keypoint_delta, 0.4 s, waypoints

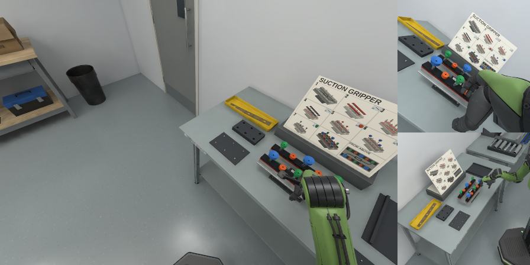R 344 560 231, 0 100 0, 72 0 69, 58, tips 15 10 124, 24 83 125, 7 83 126, -10 40 66. Base. Camera 1598, 0 74 67, 100 0 0

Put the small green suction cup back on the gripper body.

done
